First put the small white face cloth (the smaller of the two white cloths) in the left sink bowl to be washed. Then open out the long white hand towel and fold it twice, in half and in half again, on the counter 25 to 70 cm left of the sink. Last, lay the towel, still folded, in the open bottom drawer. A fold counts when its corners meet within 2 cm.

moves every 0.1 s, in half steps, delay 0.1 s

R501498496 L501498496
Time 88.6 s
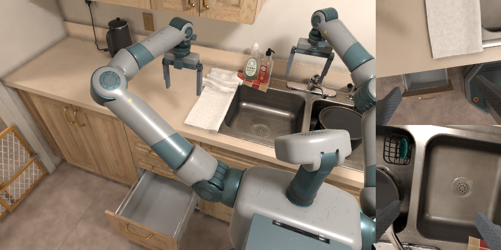C546 R626673486500600500408500539128e651636410 L494672469500600500592500461128e440617404

hold
L500498497
L494498498501500498500
L488500499
L480502500501500496500e486514495
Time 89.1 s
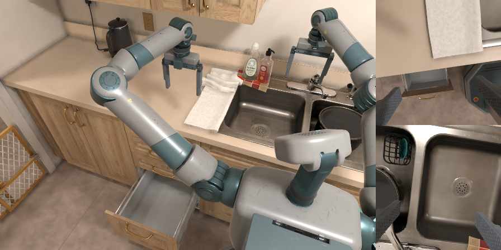C546 R626673486500600500408500539128e650636410 L493672469500600500592500461128e439617404

L474504501502500494500e482518491
L469508501503498492500e476524489
L466512502504498491500e471532488
L460514502503500490500e469538489
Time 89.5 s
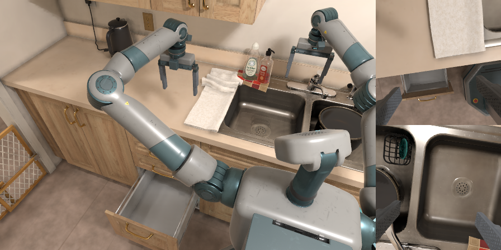C546 R626672486500600500408500539128e650636410 L489673470504600501592497461128e435621402

L458518503503500490500e465544486
L455522503503502487500e464548488
L456528504503502487500e461556488
L457534507504504485500e461562488
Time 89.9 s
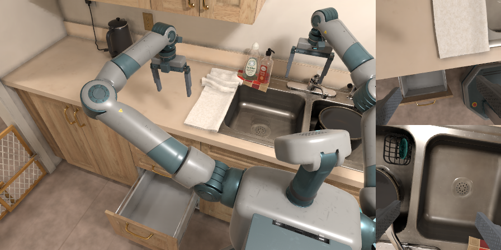C546 R626673486500600500408500539128e650636410 L482676471510599502592491461128e429629399

L458540508504504485500e463568492
L461546511505506484500e464576495
L467552510503508482500e466580499
L475556513503510482500
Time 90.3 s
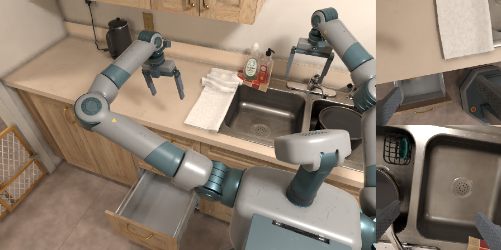C546 R626673486500600500408500539128e650636410 L476683473520598504590484458128e423641397

L482562517503512482500
L493564520505514484500
L505568524505516484500e486596525
L518568526506520482500e493598532
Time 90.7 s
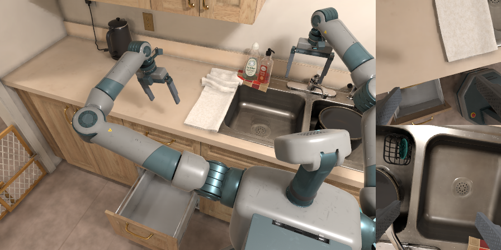C546 R626673486500600500408500539128e651636410 L473693476530595505584476452128e419654399

L531570529506522482500e500602543
L543568533508526483500e508600552
L555566537508528486500
L568560539510530487500e528592569
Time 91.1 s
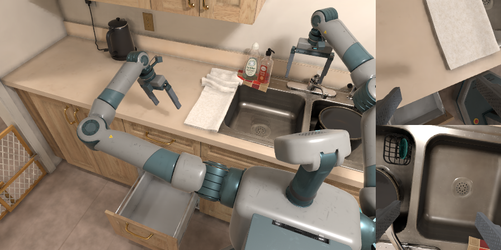C546 R626673486500600500408500539128e650636410 L477704481540592503575470442128e419669405

Re492504504 L581554542510532487500e536584575
L593546543511534489500e542578577
L603538543513538490500e551564584
L612530545515540494500e559554588
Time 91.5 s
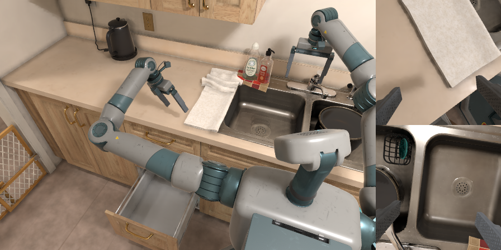C546 R626672486500600500408500539128e651636410 L489712488546589500562468428128e425681416

L618520543516540495500e565536590
L620510541518540499500e570528589
L622500538520540500500e573518586
L622492535522540501500e579504588
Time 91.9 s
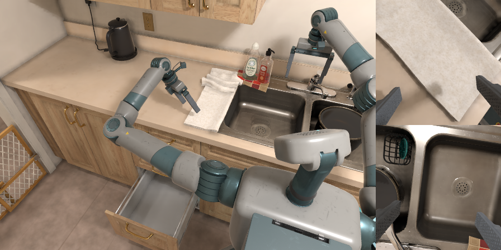C546 R626673486500600500408500539128e651636410 L507716495548588497543474414128e435686430

L621486532520540503500e578496580
L618480530522540504500e582480580
L615474527522538507500e579474571
L605472527526538509500e579464568
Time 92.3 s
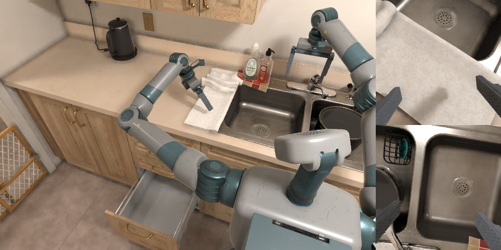C546 R626672486500600500408500539128e651636410 L526715501546589496523484404128e447684442

Re490500503 L597468528526536512500e579460561
L581470532528536516500e574456554
Re493496502 L565470540529534517500e572452547
L548476549531534521500e567450541
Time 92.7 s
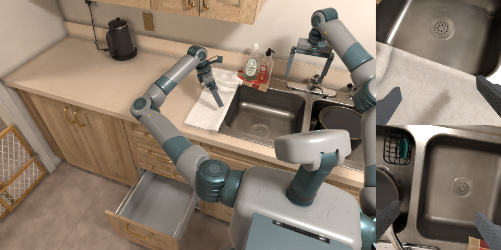C546 R626672486500600500408500539128e651635410 L541710506539592500504498400128e459677451

Re488506503 L531480559533534526500e562450535
L510482566533532530500e557450528
L492484570531530531500e549456522
L479484570528526529500e541458516
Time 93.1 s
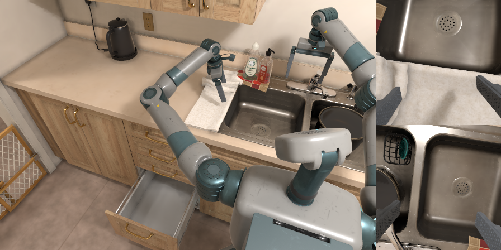C546 R626673486500600500408500539128e651636410 L545708515527596510485514402128e467670456

L471486564524522528500e535466514
L470486555521520526500e530470510
L472486547517516523500e526478509
L474488538514514521500e521480506
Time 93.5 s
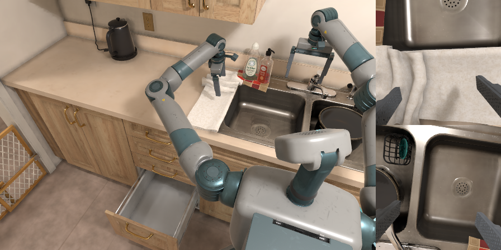C546 R626672486500600500408500539128e651636410 L541706525514597519470522407128e472664457

L478490529512510517500
L481490521509506512500
L490492513507504508500
L495494506
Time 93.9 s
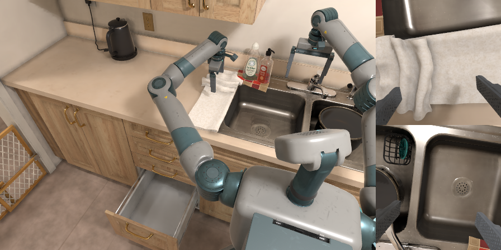C546 R626673486500600500408500539128e650636410 L537705531507597524463525411128e473662458

hold
hold
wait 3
L502496494
L503494492
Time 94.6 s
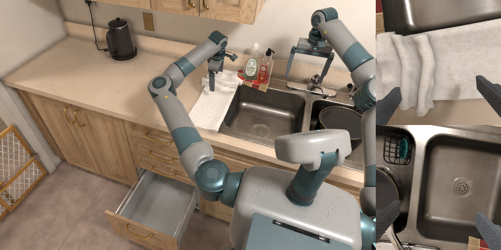C546 R626672486500600500408500539128e650636410 L537705531506597525462526411128e473662458

hold
hold
hold
R491502468502512501460e536494490 L508504509496500502482
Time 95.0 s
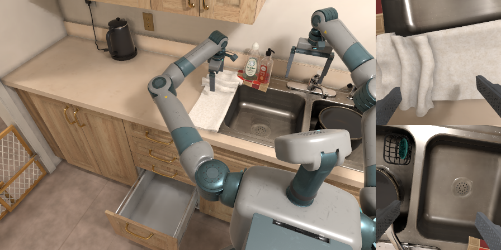C546 R626672486500600500408500539128e650636410 L537704531506597525462526411128e473662458

R482506438502526501460e569480472 L514510521493500502500
R475510411500538500460e588464454 L521516531490500503500
R473514397500542500460e583452445 L526518535490500503500
R470516391499544502462e571456446 L525518537490500503500
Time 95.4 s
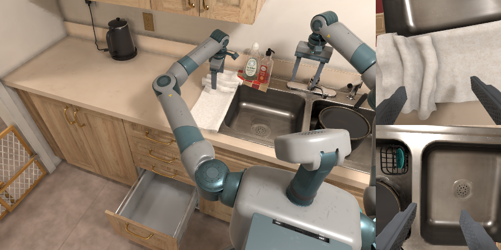C546 R623674476501600501415500553047e663631403 L540706535505598521461521410110e480662460

R467516392499546502500e562464452 L524520538490500503500
R469516393498546503500e556474457 L524520538490500503500
R469514396498546503500 L525520539490500503500
R469514396498546503500 L526524538490500503500
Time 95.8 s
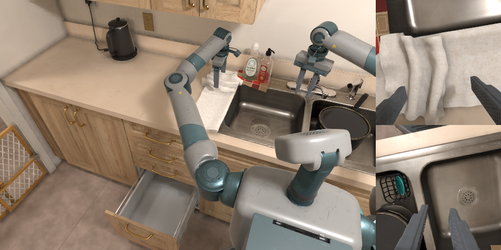C546 R618676460501600501431500572036e672625395 L543710542504599514461515409110e492662464

R469514399499544502500 L526530535492500504500
R472510411499532502500 L519544527495500504500
R479508426499520502500 L514558521
R484506445 L507562513
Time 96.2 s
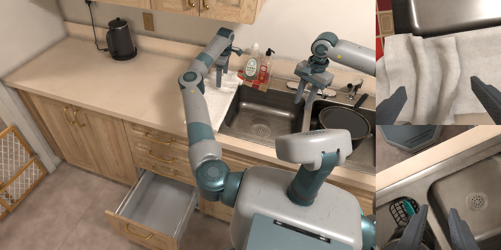C546 R614679446500600501446499584036e677622390 L547716547502599510461510409110e504664466

R488504460 L506556509
R492502474 L503538502
hold
L502504497500500500500
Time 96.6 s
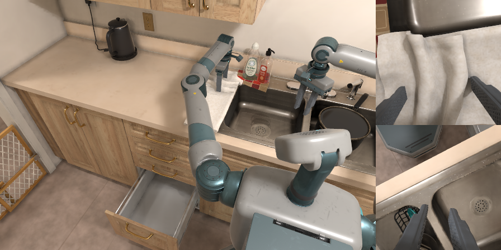C546 R612679441500600501447500585036e679621389 L547724548502599510461510409110e505668467

hold
hold
hold
hold
hold
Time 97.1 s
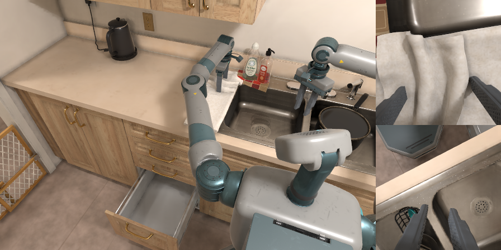C546 R612679441500600500447500585036e679621389 L547724548502599510461510409110e506668467

R501498496
R502498494
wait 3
L500498497500500500460
L500498497500500500460
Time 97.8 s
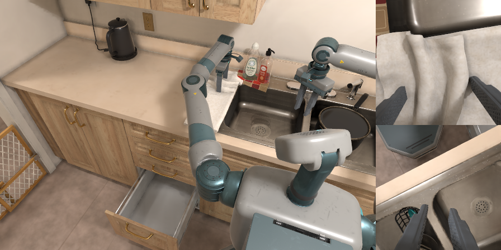C546 R612679441500600500447500585036e679621388 L547724548502599510461510409110e506668467

L501498496500500500460
L501498496500500500460
L501498496500500500490
L501498496500500500490
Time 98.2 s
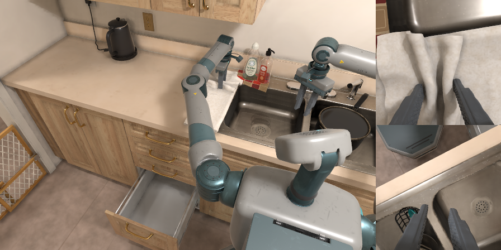C546 R612679441500600500447500585036e679621388 L547724549502600510461510409035e506668467

L501498496500500500460
L501496496500500500460
L501496496502500501490
L501496496502500501493
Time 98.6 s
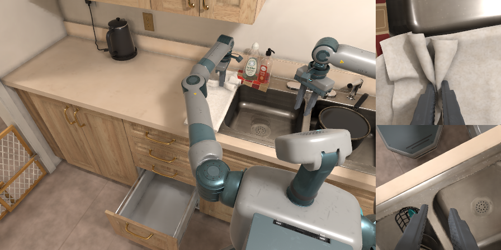C546 R612679441500600500447500585036e679621388 L547724548502600509461510409013e506668467

L501496496500500500494
L500498497500500500495
L501498496500500500495
L501498496500500500495
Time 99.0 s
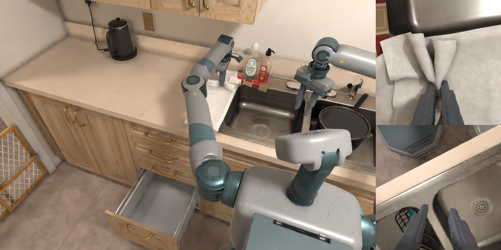C546 R612679441500600500447500585036e679621388 L547724549502600510461510409010e506668467

hold
hold
hold
hold
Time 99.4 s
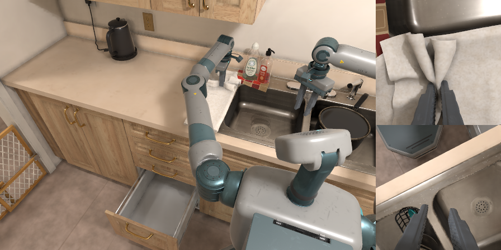C546 R612679441500600500447500585036e679621388 L547724548502600510461510409010e506668467

hold
R497500485e500496497 L500454487
R492500474502502501500e503494492 L499414474
R487502465504512505500e516492482 L510390454504498498500
R486502462507524513500 L520396435506500499500
R486502466511534519500 L534412420508500499500e448462486
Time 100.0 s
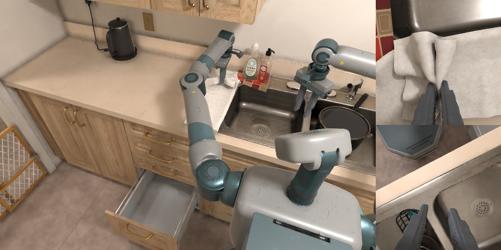C546 R611680438499600501450498586036e681619386 L548713545502599511461511409010e501662466

R486502469511540521500 L541424413507500498500e454464485
R485502471513542523500 L546430410508500496500e460470487
R486502472513540523500 L542436412e470474487
R490500477511530516500 L531452433505500496500e482484494
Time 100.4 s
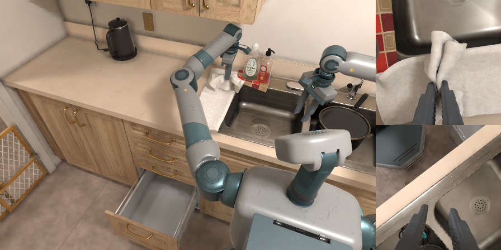C546 R608680433489599509470488594036e688619379 L554701532503599516461516409010e492657463

hold
hold
L504496495
hold
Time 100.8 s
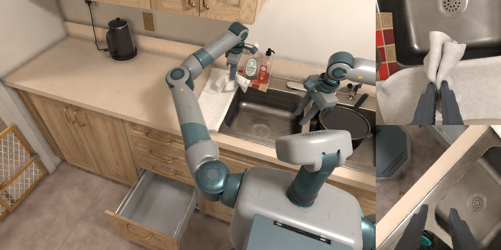C546 R607680431485598514480483597036e690618377 L557697526504598517461517410010e491656463

hold
hold
hold
hold
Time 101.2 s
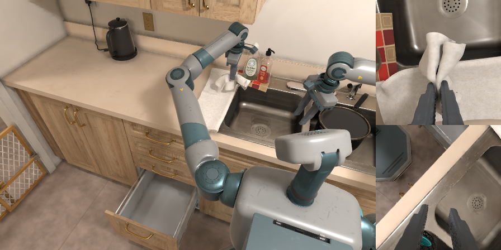C546 R607680431485598514480483597036e690618377 L557697526504598517461517410010e491656463

R502498497
L502496497
hold
hold
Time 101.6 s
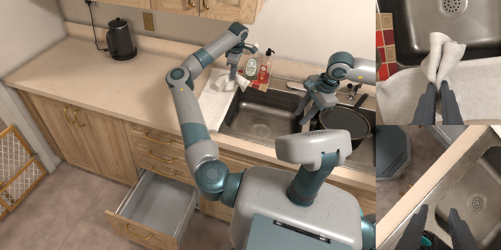C546 R607680431485598514480483597036e690618377 L557697526504598517461517409010e491656463

hold
L539500472500498500500
L577504448497498500500
L610508425494500501500
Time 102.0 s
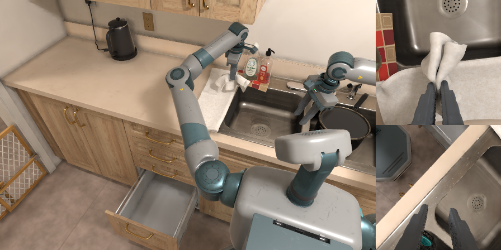C546 R607680431485598514480483597036e690618377 L559697524505598517462517409010e493656463

L623510418492500501500e582496515
L622512417492500501500e581498512
L618518419492500501500e587498511
R500498497 L607530426492500501500
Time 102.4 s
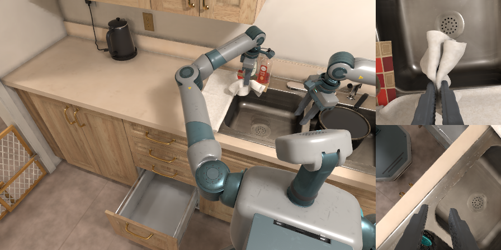C546 R608680431485598514480483597036e690618377 L578699513503599513462513409010e505655465

L595544434493500500500
L577564446493500500500
L560580458
L539600472
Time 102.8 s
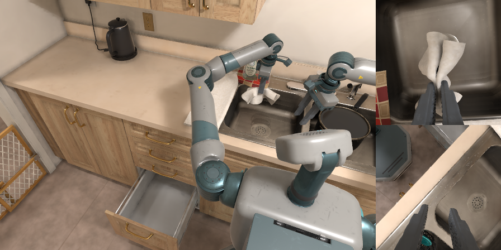C546 R608680431485598514480483597036e690618377 L592706503503600509462510408010e514659466

L525618481e513564510
L513632490e500568507
L505640494
L501644496
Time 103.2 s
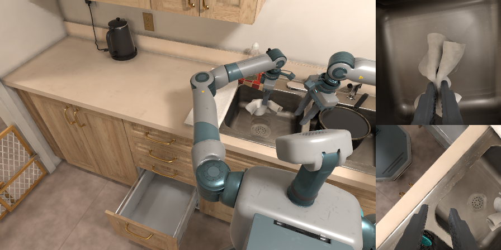C546 R608680431485598514480483597036e690618377 L597725500503600508461509408010e514669468

L500642497
L500624497
L500600497
L500564497
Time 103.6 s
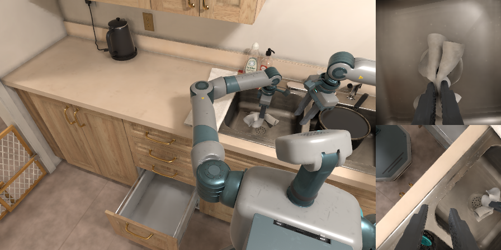C546 R608680431485598514480483597036e690618377 L597746500503600508461509408010e514681468

hold
hold
hold
hold
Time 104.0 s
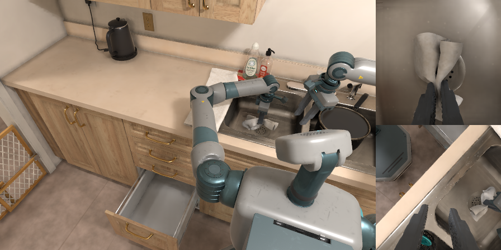C546 R608680431485598514480483597036e690618377 L597753500503600509461509408010e513683468

hold
hold
hold
L497500500
hold
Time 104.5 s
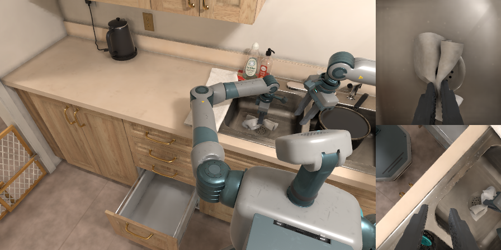C546 R608680431485598514480483597036e690618377 L597753500503600509461509408010e513683468

hold
hold
hold
hold
L500492497500500500540
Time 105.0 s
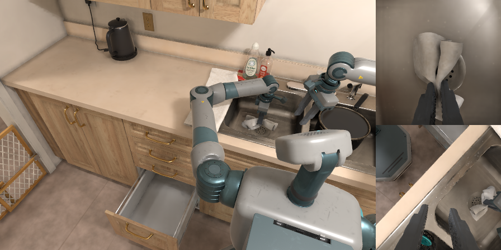C546 R608680431485598514480483597036e690618377 L596753501503600509461509408010e513684468

L500484497500500500540
L500474497500500500540
L500466497500500500520e504480501
L500452497e504472501
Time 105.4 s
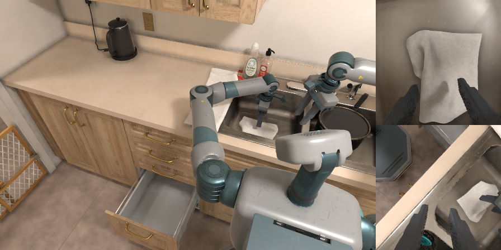C546 R608680431485598514480483597036e690618377 L596750500503600508461509408070e513682468

L497434498e503464502
L497408498e503452500
L495386496e501442498
L495370496e507434498
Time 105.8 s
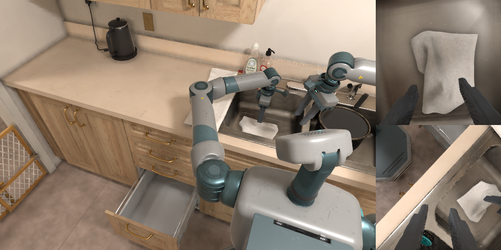C546 R608680431485598514480483597036e690618377 L596738500503600509461509408070e513675468

L494364495e508432496
L494362495e512430494
L495370494e513432493
L496402495
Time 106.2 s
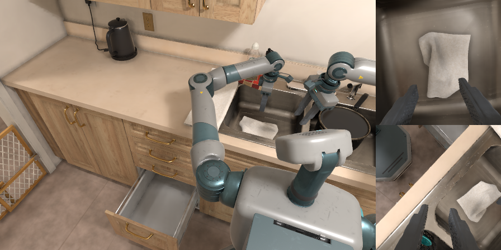C546 R608680431485598514480483597036e690618377 L595717500503600508461509408070e513664467

hold
hold
hold
hold
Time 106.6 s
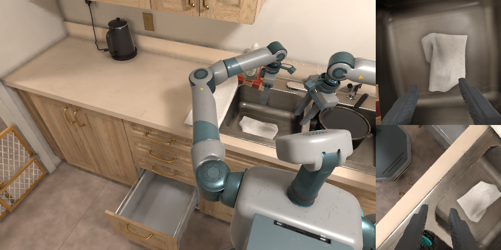C546 R608680431485598514480483597036e690618377 L595711500503600508461509408070e514660467

L500496497
R500498497
hold
R485502503501506506500 L486496509501494498466
R456506514501518516500 L459492527505482494500
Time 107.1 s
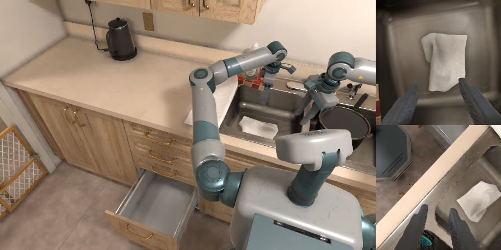C546 R608680431485598514480483597036e690618377 L595710500503600508461509408070e513660466

R431512525503528525500 L434488547506468489500
R413514532503534530500e482512527 L416484557508462486500
R407514532503536532500e479510527 L410484562508458486500
R407514532504536534500e477508527 L410482562508458486500
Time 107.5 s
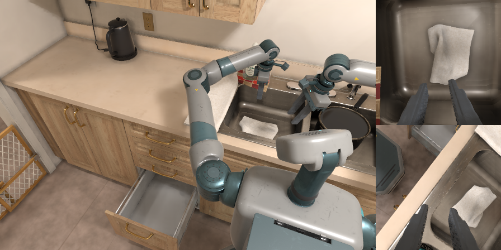C546 R598682435475595518496481598036e687619381 L585709507507599512477513404036e502661466

R409512534504536534500e477508527 L410482562510458487500
R409512534506536535500e474506528 L410482562510458487500
R409512536506536535500e469504527 L409484564511458486500
R409514536506536535500e465500526 L409484564511458486500
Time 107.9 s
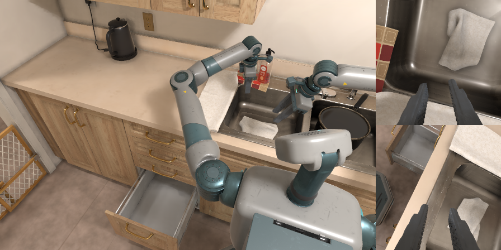C546 R583685441464589526519480596036e682619385 L571706517511598519500519402036e490662463

R410514535504536534500 L411484563509458484500
R410516535503536535500 L416484564510458487500
R410516535504534534500 L423488564508458486500
R410520535506530532500 L432492566509460484500
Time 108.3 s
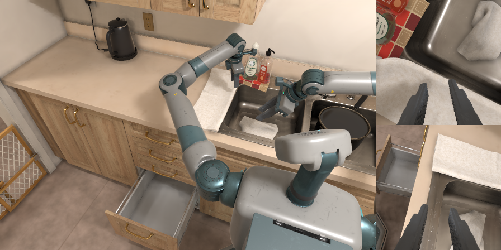C546 R569687447454581536541484590036e675618389 L557704527513596526524523406036e481663461

R409522534508522529500 L439496567507460480500e470508490
R409526534510510523500e430508542 L447498570507462475500
R406530534512500517500 L454500570506462472500
R406532534513494513500 L464504570506462469500
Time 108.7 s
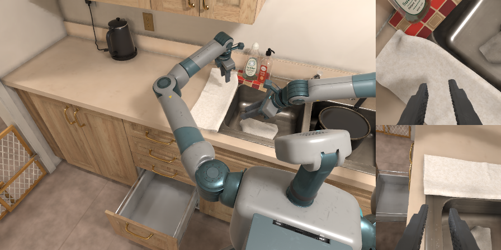C546 R554691453448573544553487584036e664618394 L547704538517593533546522414036e476665459

R406536534514492511500 L470508573507462468500
R406538534514490511500e440564562 L474510573506464466500
R404538533513490513500e441572561 L477510573506464466500
R404538533513490513500e442580559 L479510574506464466500
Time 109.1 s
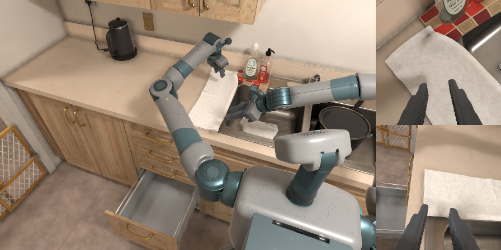C546 R539697459441567546550485585036e654626404 L542706550526588539566514426036e474669459

R406538531513492513500e442588559 L477510573507462468500
R406538531514490511500e442594556 L476510575507462468500
R406538531514490511500e440598552 L476508575507462468500
R406540534514490511500e439600547 L477510573506464466500
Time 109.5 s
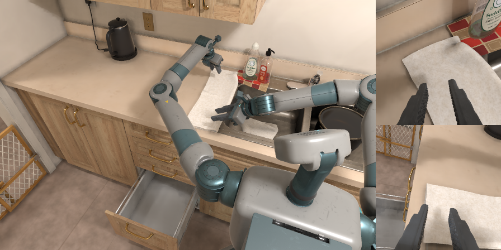C546 R524704464435560547546482587036e645639412 L538708562532582548581503441036e474672459

R406540534515492514500e438600541 L479508574507464465500
R406538534515492514500e435600536 L477510573507464465500
R413534529514492511500e437594530 L478508569506466469500
R426528524511494509500e446580522 L481506558507470475500
